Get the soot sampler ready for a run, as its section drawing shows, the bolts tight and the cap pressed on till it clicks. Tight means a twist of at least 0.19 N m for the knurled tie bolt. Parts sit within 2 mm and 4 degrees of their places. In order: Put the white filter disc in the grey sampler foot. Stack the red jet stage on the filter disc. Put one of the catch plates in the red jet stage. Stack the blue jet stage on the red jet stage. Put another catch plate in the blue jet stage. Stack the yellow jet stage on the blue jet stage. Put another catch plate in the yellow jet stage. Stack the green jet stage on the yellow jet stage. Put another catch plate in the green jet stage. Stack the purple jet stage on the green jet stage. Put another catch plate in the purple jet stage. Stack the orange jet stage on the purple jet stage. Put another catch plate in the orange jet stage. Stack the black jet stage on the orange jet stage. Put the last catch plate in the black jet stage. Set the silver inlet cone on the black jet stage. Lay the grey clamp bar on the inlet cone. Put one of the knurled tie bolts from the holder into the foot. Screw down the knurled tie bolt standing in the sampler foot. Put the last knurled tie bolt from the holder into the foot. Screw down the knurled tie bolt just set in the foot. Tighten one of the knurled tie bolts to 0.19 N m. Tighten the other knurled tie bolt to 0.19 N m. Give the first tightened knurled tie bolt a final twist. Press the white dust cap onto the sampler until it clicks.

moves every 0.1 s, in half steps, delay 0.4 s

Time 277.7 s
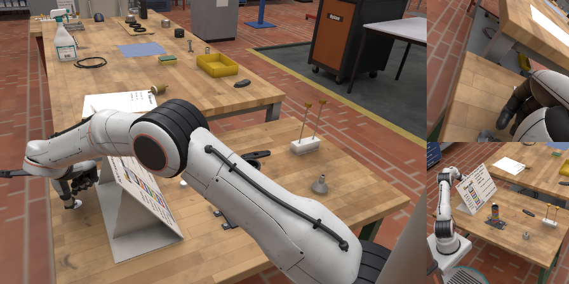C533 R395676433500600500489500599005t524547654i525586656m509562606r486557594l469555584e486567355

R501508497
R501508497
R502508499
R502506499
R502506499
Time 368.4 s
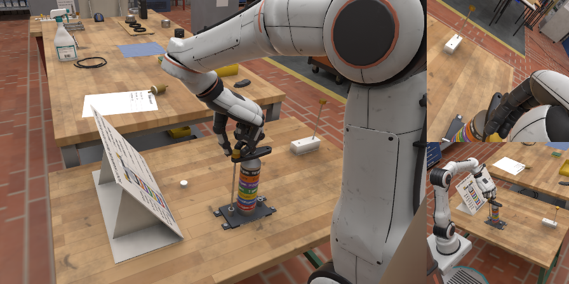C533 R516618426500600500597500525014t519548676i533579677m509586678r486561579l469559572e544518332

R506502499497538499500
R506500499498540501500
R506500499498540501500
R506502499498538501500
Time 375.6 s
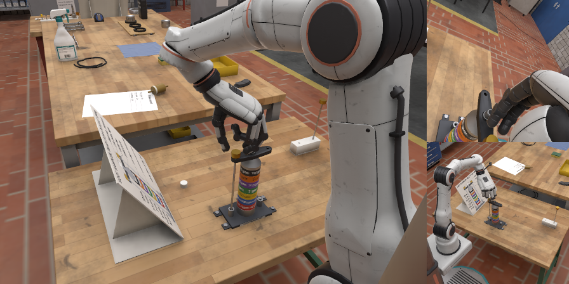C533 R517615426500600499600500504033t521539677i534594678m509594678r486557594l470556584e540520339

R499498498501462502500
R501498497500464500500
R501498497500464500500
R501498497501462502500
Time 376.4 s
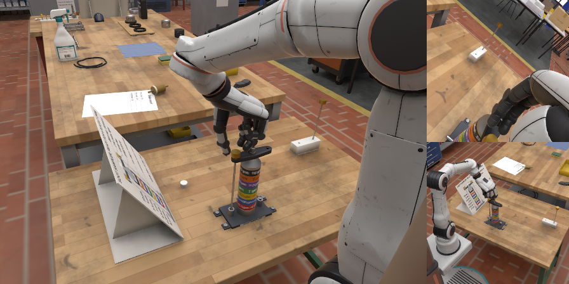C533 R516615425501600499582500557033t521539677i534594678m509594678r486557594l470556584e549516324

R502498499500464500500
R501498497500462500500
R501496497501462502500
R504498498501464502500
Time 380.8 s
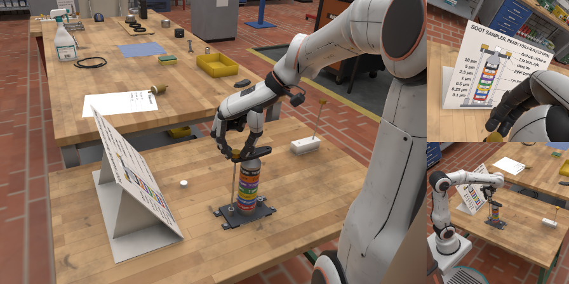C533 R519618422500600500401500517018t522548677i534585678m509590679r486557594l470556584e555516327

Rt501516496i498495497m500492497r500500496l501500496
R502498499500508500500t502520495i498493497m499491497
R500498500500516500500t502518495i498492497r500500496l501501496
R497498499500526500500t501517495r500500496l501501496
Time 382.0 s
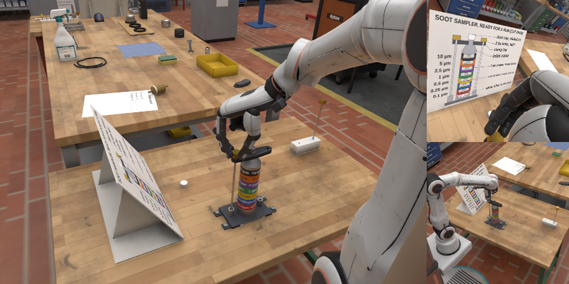C533 R518618421500600500414500551012t522550676i534579677m508589678r486558584l470557576e555516317

R499498503502538499500
R502498504502538499500i498492497r499502499l500501500
R502498504502536499500
R502498504501536497500
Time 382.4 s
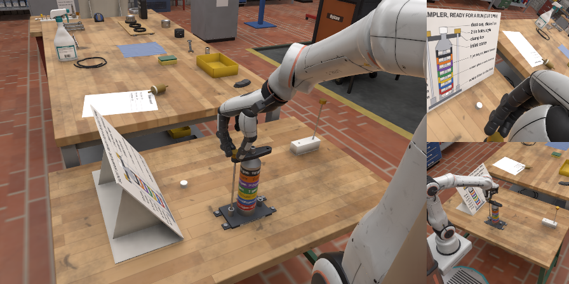C533 R517618421500600499432500573012t522550676i534578677m509589678r486559580l469558573e556516309

R502498504501536497500
R502498504502534499500
R502498504502534499500
R502498504501536497500
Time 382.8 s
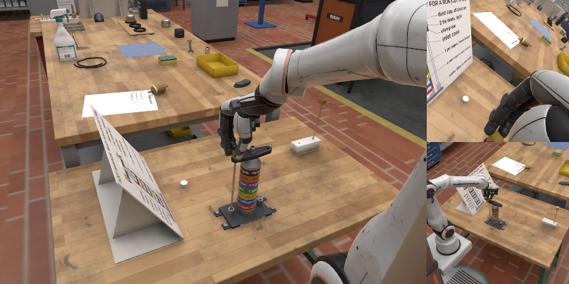C533 R516618421500600499455500589012t522550676i534578677m509589678r485561580l469560572e558517303

R502498504501536497500
R504498503501536497500t500523491m500487495
R505498504499538498500
R505498504499538498500
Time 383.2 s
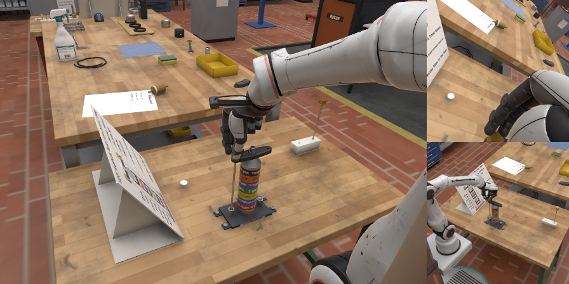C533 R516618422499600500481500598011t522550676i534578677m509589678r485561580l469560572e560517301

R505498504501538497500
R506498503501538497500
R506498503499538498500
R506498503499538498500t499524491i498494497
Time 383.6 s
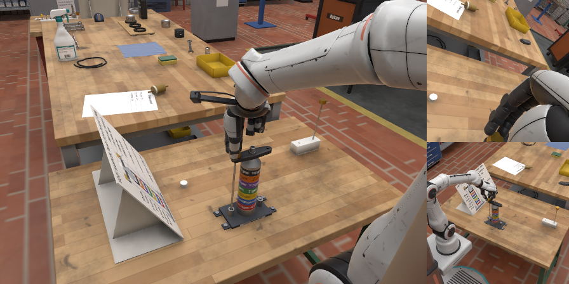C533 R515618423499600500509500600012t522550676i534578677m509588678r485561580l469560572e561517303

R506498503499538498500
R506498503499538498500
R508498502497538499500
R508498502497538499500
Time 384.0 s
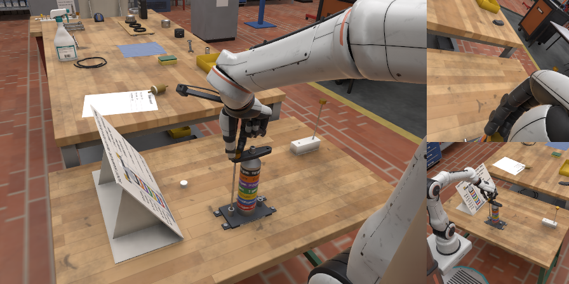C533 R515618424499600500536500593011t522550676i534578677m509588678r485561580l469560572e560516308

R508498502499538498500
R507498501499540498500
R507498501497538499500
R507498501497538499500
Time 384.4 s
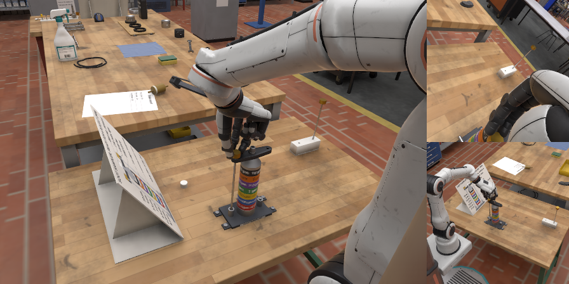C533 R515618425499600500561500579012t522550676i533578677m509588678r485561580l469560572e556516315

R507498501497538499500i499495498m499487494
R509498500499538498500
R509498500499538498500
R509498500497538499500
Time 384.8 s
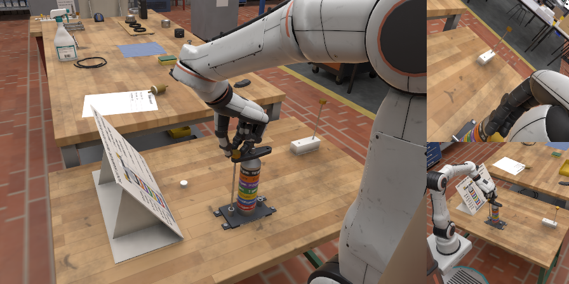C533 R515618425499600500581500558012t521550676i533578677m509588678r485561580l469560572e551516323

R509498500497538499500
R508498498497538499500
R508498498497538499500
R508498498498538501500
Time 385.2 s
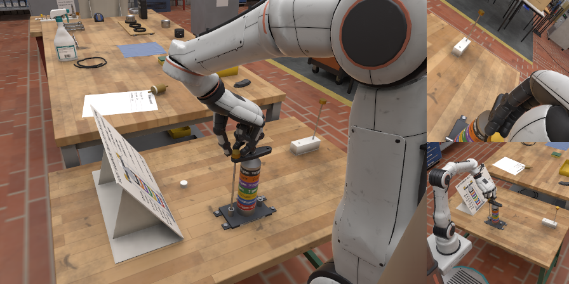C533 R515618426500600501594500533011t521550676i533578677m508588677r485561580l469560572e545517330

R510498497498538501500
R509498495497540499500t499524491i499496499
R507498496497540499500
R507498496498538501500
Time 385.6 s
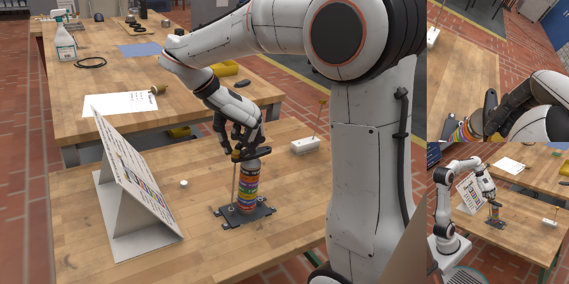C533 R516618427500600500600500505011t521550676i533578676m508588678r485561580l469560572e540520337

R509498495498538501500
R507498496498538501500
R506498494498538501500
R506498494498538501500
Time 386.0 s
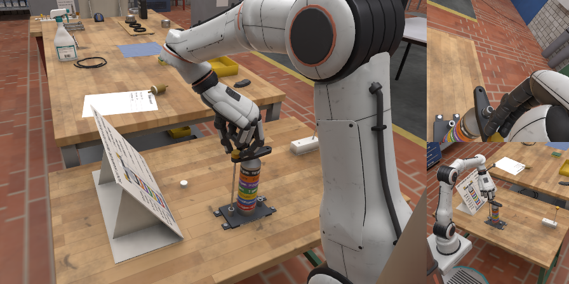C533 R517618427500600500597500476011t521550676i533578677m508588678r485561580l469560572e537522344

R506498494498538501500
R506498494498538501500
R506498494496538502500
R506498494496540502500
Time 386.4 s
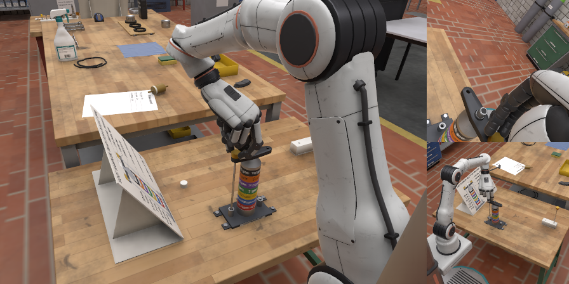C533 R518618428500600501587500450011t521550676i533578677m508588678r485561580l469560572e536525350

R503498494498538501500t499525491i499498499m500486494
R503498494498538501500
R503496494499538503500
R503498494499538503500
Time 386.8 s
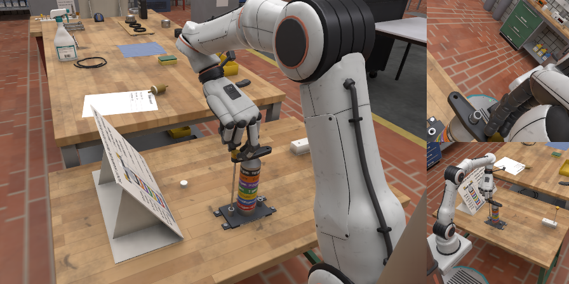C533 R519618427500600500569500428011t521550676i533577677m508588678r485561580l469560572e536528355

R503498494499538503500
R502496495499540503500
R502496495499540503500
R502498495499534503500
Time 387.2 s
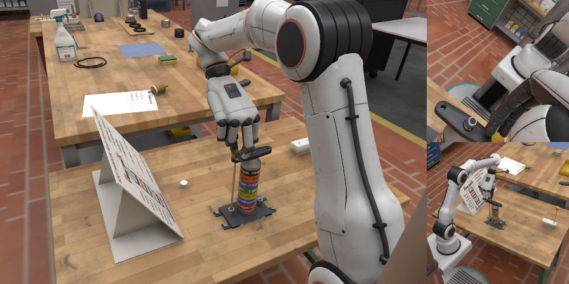C533 R520618427500600501546500411012t520550676i533578677m509589678r485561580l469560572e537529359

R500498496499526503500
R499496494499516503500
hold
hold
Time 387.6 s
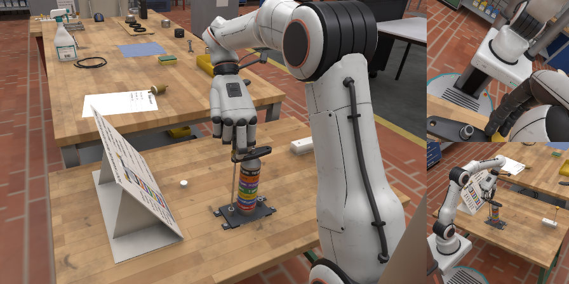C533 R520618427501600501519501402012t520551676i533578677m509589678r485561580l469560572e540530361

Rt500517495i500498500m500489496
Rt500505499i500499500m500497499
Rt500499500i500501500m500501500
Rt500499500i500502500
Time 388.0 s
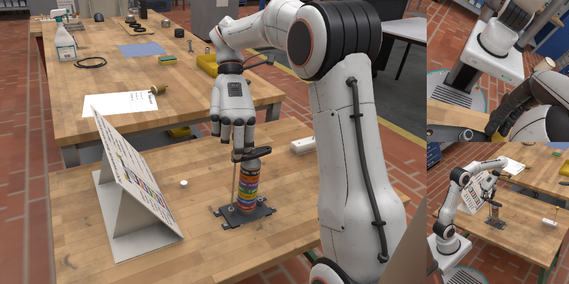C533 R520618426500600501509501400012t520550676i533578677m509589678r485561580l469560572e541530362

Rt500499500i500503500m500502500
Rt500499500i500503500m500502500
Rt500493499i500510500m500506500r500499502l500499502
Rt500491499i500513500r501496505l501497504
R502500499t500491500m500503500r501495507l501497508
Rt501497500i500505501m500499500r500498508l501499504
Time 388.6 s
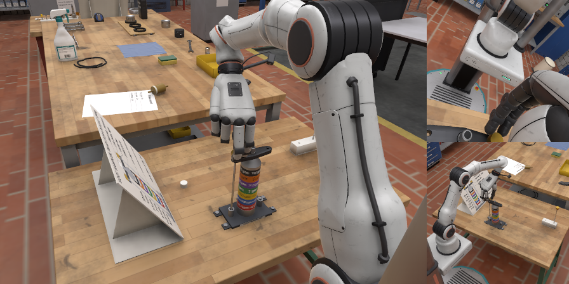C533 R520618426500600501509501400017t521547677i534581677m509591678r485561580l469560572e541530361

Rm500497500r500500506l500500502
Rr500500503l500500502
Rr500500503
Rr500500503
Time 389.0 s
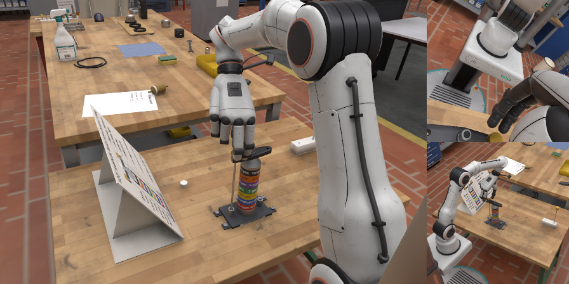C533 R520618426500600500509500400035t521538676i534593677m509596678r486557586l469557578e541530362

Rl501500502
R501498497500498500500r500500502l501500502
R501496497500490500500l501500502
R501496497500482500500l500499502
R502494499500474500500
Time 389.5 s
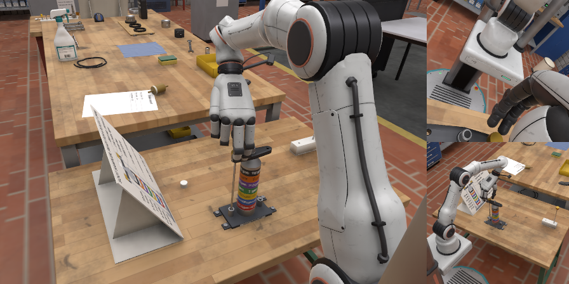C533 R520618426500600500509500400033t521539676i534594678m509594678r486557592l469557581e541530362

R500492500500466500500l500499501
R500492500500462500500
R500494500499462498500
R502494499501462497500
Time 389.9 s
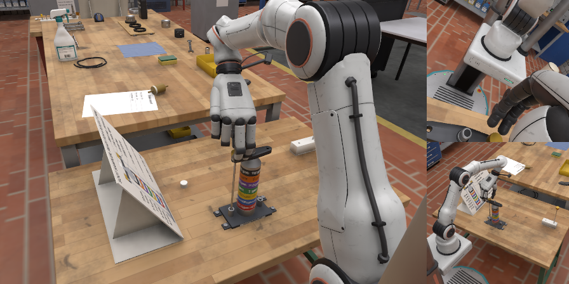C533 R520618426499600500516500401033t521539676i534594678m509594678r486557594l470556583e540530361

R500492500502462499500
R501492497500462500500
R500492500500462500500
R500496500501464497500
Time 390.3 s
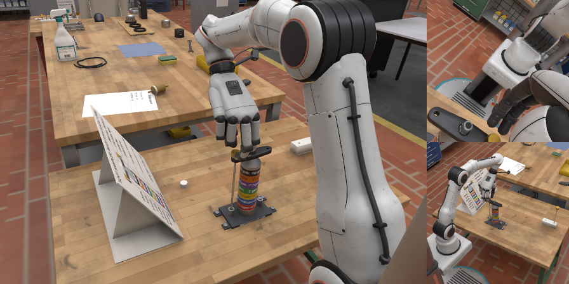C533 R519616427499600500542500409033t521539676i534594678m509594678r486557594l469555584e538529360

R501498497501464497500
R501498497500462500500
R502496499500462500500
R499498498500464500500
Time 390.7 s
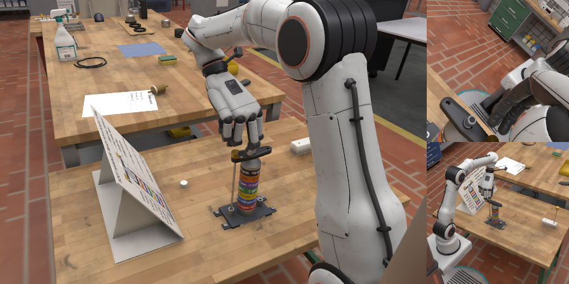C533 R519615427499600500567501425033t521539676i534594678m509594678r486557594l469555584e536528356

R499498498502464499500
R499498498502462499500
R501496497500462500500
R501498497500462500500
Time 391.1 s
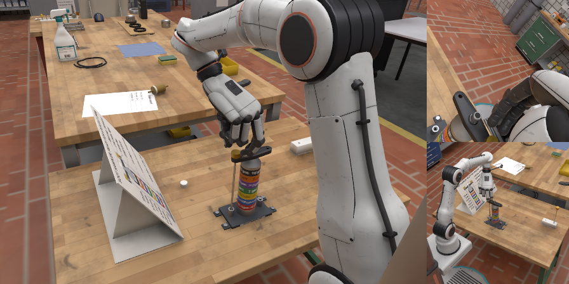C533 R518615427499600499585500447033t521539676i534594678m509594678r486557594l469555584e536525351

R502498499502464499500
R499498498503464501500
R499498498500464500500
R501498497500462500500
